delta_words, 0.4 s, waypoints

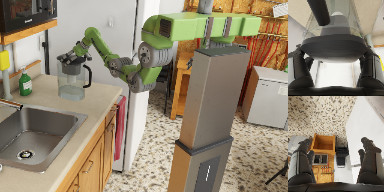R 432 589 1849, 0 83 56, -100 0 1, 126, tips 18 -74 147, 18 74 147, -18 74 147, -18 -74 147. L -382 572 1691, -52 77 37, -57 0 -82, 126, tips 18 68 148, 18 -74 144, -18 -64 146, -18 75 146. Camera 1709, 4 41 91, 100 -10 0

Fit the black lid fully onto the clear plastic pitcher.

R right 1m500500500r500500500 L right 1 down 18 away 1 tipaway 0 close 15t500484504i500514505m500540501r501468507
